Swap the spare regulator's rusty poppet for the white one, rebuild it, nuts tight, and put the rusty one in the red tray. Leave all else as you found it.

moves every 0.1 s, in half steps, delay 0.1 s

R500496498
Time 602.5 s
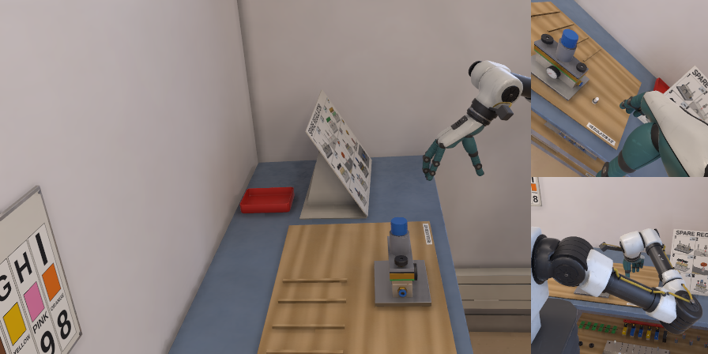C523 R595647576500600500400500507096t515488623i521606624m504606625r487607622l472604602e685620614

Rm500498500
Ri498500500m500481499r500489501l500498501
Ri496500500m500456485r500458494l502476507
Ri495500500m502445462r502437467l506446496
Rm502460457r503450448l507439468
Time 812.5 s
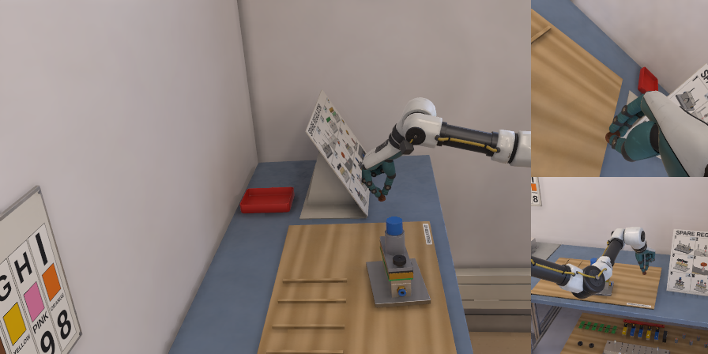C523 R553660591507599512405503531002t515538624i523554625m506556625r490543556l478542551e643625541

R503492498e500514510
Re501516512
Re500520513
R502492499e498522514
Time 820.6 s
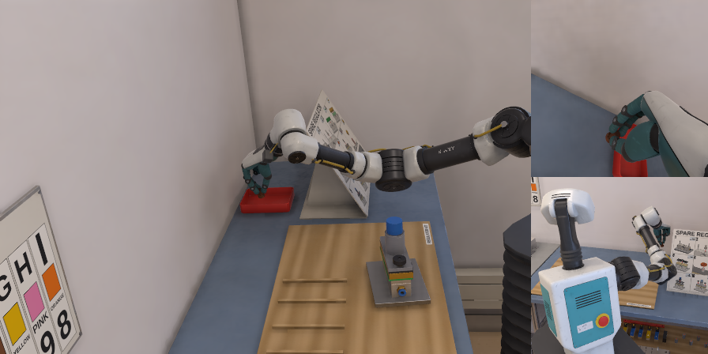C523 R476661616501598520412491547003t514537624i524553625m506556624r489543556l478542551e565656610

R506500530502536506500t501512496
R508500530504536506500i499496498
R508502534504536506500
R508500536504536506500
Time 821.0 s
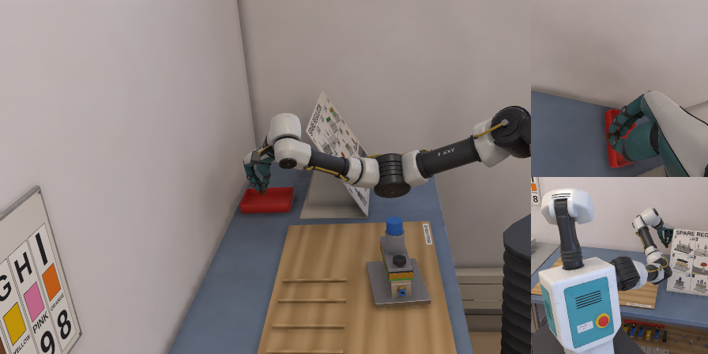C523 R477662622502598521427487568002t514537624i524553625m506556624r490543556l478542551e563657605

R510502541504536506500
R515504547504536506500
R517508551502536506500
R517508553502538506500
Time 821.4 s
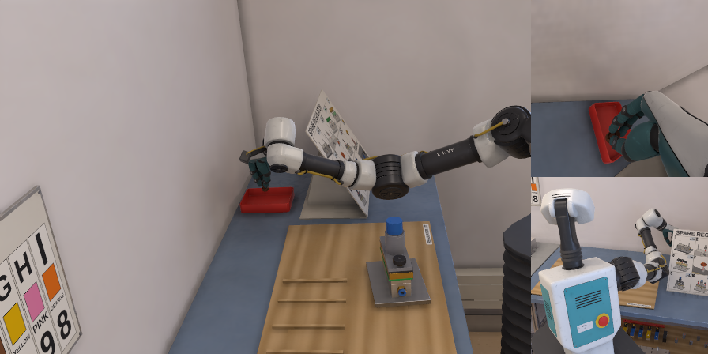C523 R479664632504597522448483584002t514537624i524553625m506556624r489543556l478542551e562657604

R517510553504536506500
R517510555504536506500
R517512555504536504500
R517510555502536506500
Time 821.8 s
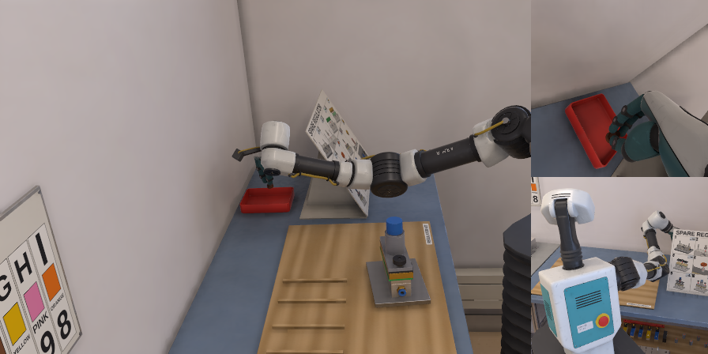C523 R481667643506597523471480594002t514537624i524553625m506556624r489543556l478542551e561654603

R517510551502536506500
R519506549504536506500
R516506539504530504500
R514504529502522504500
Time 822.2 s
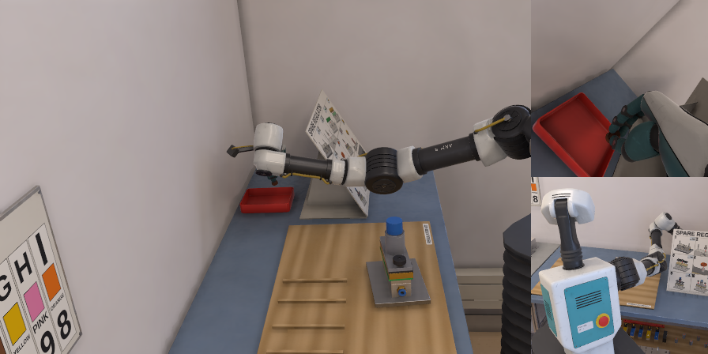C523 R484669653509597523496478597002t514537624i524553625m506556624r489543556l478542551e557650600

R509500516
hold
R506496500502500500500
hold
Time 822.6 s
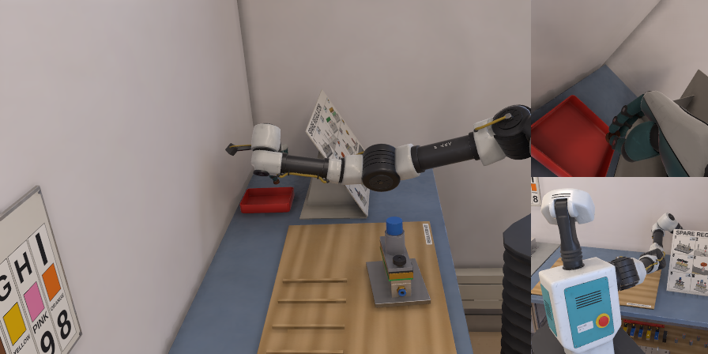C523 R485670656509597523500477597002t514537624i524553625m506556624r489543556l478542551e557648600

hold
hold
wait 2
R508494500
hold
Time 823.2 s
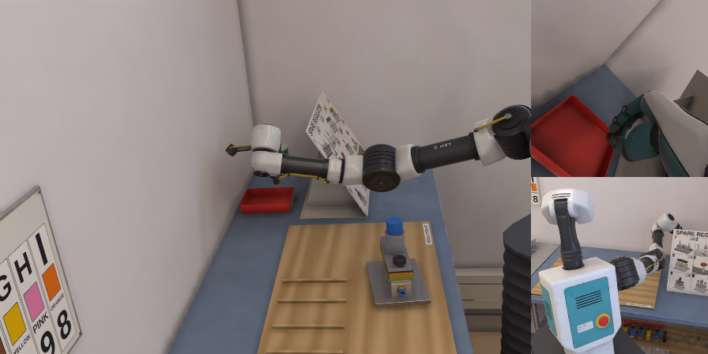C523 R485670655509597523500477597002t514537624i524553625m506556624r489543556l478542551e557648600

hold
hold
R504516500498502502500
R504536500
R504550498
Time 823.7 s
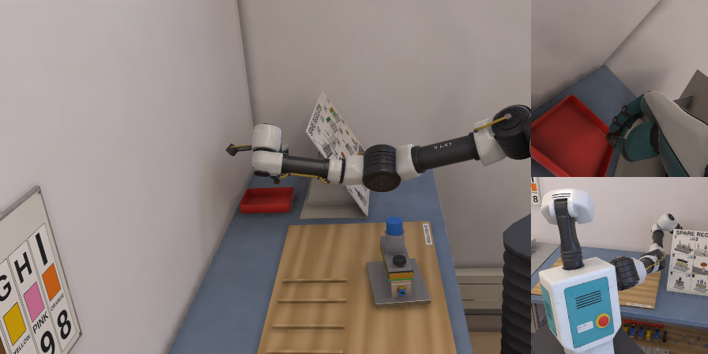C523 R485672656508597522501478597002t514537624i524553625m506556624r490543556l478542551e557650600

R502550496498500502500
R502542496
R504528498
R506520500m500491496
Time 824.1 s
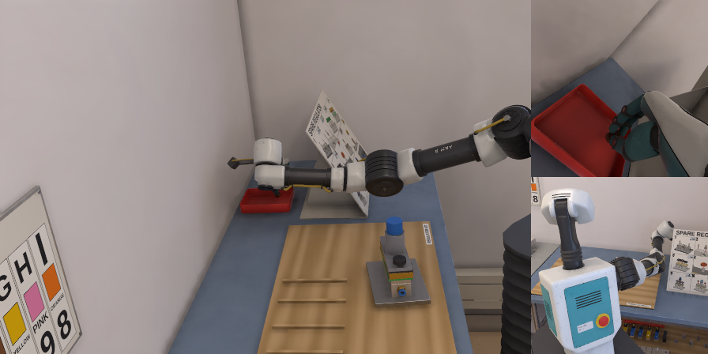C523 R484682655508597521502479598002t514537624i524553625m506556624r489543556l478542551e558653600

R506516500
R506508500
hold
hold
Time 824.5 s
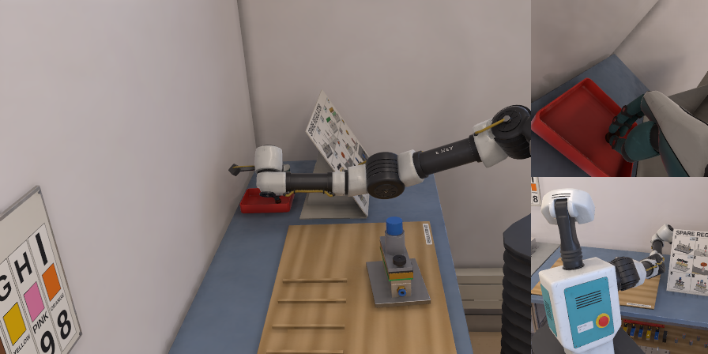C523 R484685655508597521502479598002t514537624i524553625m506556625r489543556l478542551e559654600

hold
R506496500
Rt501506498i499498499m500495497
Rt499500500i500499500m500499500
Rt500498500i500502500m500502500
Rt500496500i500504500m500504500
Rt500491500i500512500m500509500r500499502l500499501
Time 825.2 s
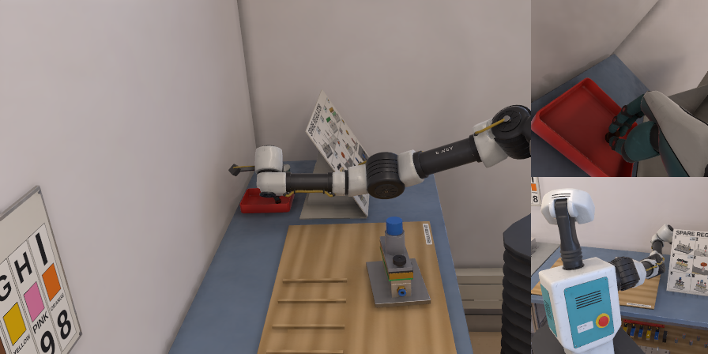C523 R484686655508597521502479598007t514534624i524555625m506558625r489543556l478542551e559654600

Rt501491500i500513500m500510500r501497503l501497503
Rt501495500i500508500m500506500r500498506l500499504
Rt500499500r500499504l501499503
R506482498t500501500r500500503l500501504
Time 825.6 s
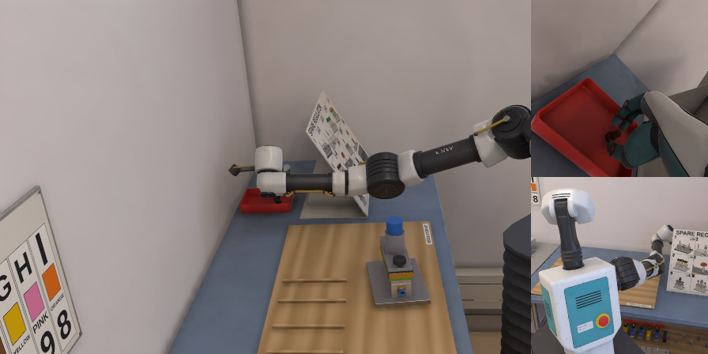C523 R484686655508597521502479598025t515527624i524566625m506567625r490540560l478540554e559654600

R506460498r500500502l501499504
R506440494r500500502l501499504
R505434488500498500500r500500502
R501444478498488500500t500495500i500504500m500504500r500500502
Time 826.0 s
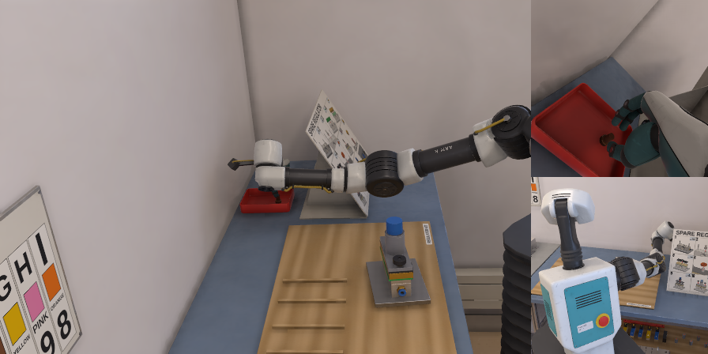C523 R484678655508597521501478598024t515528624i524566625m506567625r490540563l479539559e558651600

R496458468498476496500r500500502
R494470458498468494500t500492500i500508500m500507500
R491474450498464494500
R491474446498462494500t500492500i500508500m500508500
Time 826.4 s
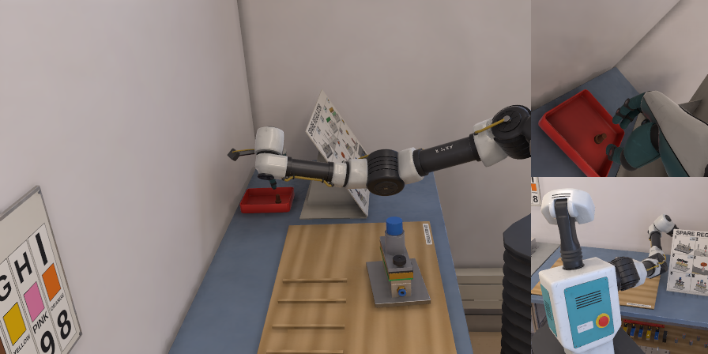C523 R483670648507597521484480597036t515521624i524572625m506572625r490540565l479539560e561654603

R493474446498464494500
R493476446498464494500t500492500i500508500m500508500
R491478446498462494500
R491478446498462494500t500492500i500508500m500507500
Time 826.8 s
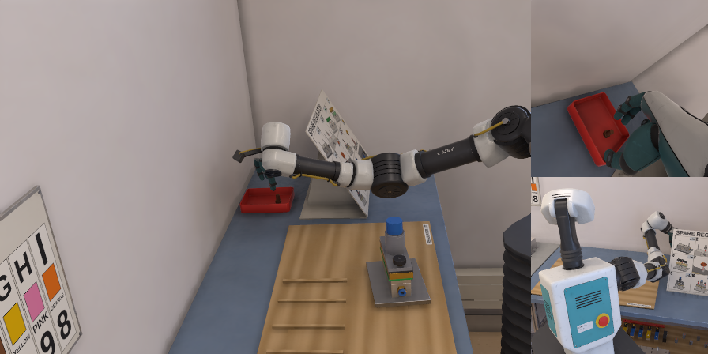C523 R480666635505597522455483588055t515512624i524582625m506582625r490540566l479539560e562657604

R491478446498464494500
R491480452498468496500t500494500i500505500m500506500
R492482460498474498500
R497488474498482498500
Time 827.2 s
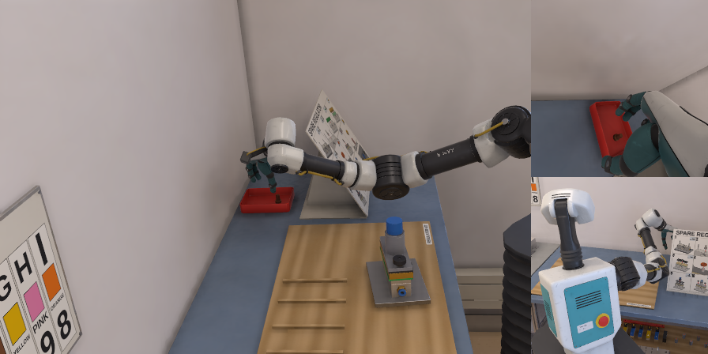C523 R477662626503598522437485577068t515506624i524588625m506588625r490540566l479539560e562657604

hold
hold
hold
hold
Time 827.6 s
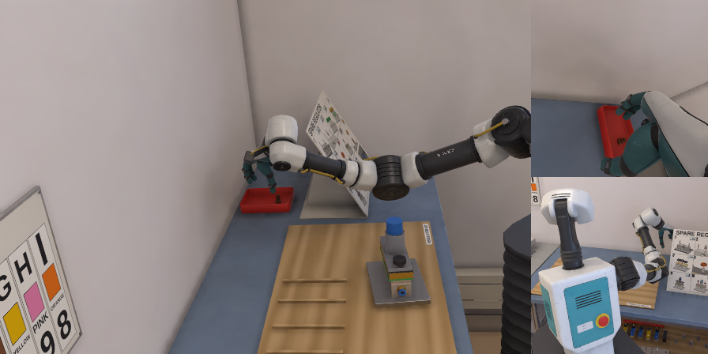C523 R477662624503598521433486573070t515505624i524589625m506589625r490540566l479539560e562657604

hold
R502494500
hold
hold
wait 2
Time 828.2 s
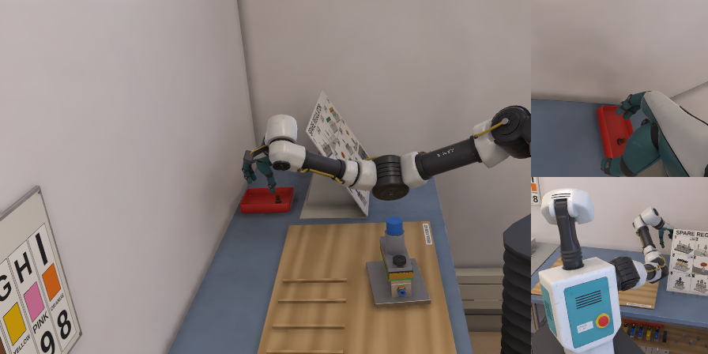C523 R477662624503598521433486573070t515505624i524589625m506589625r490540566l479539560e562657603

hold
hold
hold
hold
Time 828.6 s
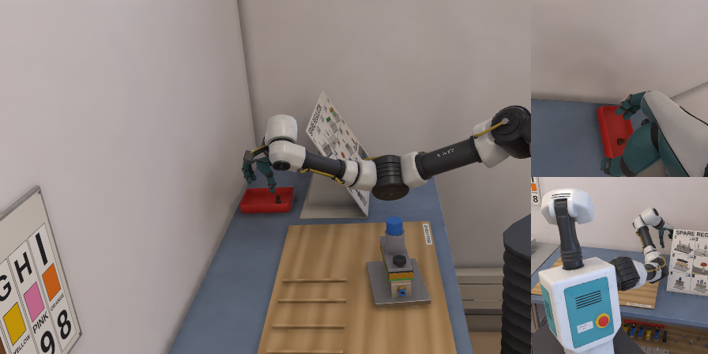C523 R477662624503598521433486573070t515505624i524589625m506589625r490540566l479539560e562657603

hold
hold
hold
hold
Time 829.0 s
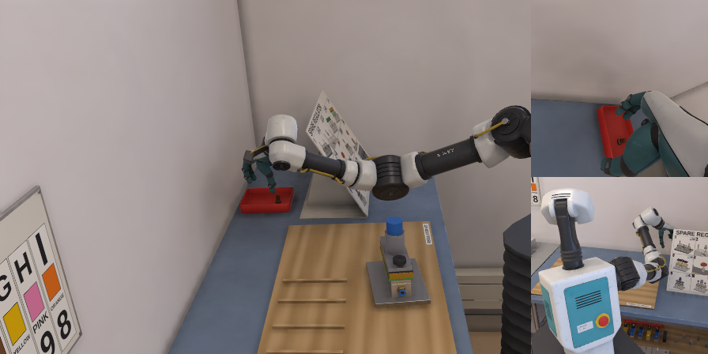C523 R477662624503598521433486573070t515505624i524589625m506589625r490540566l479539560e562657603

done
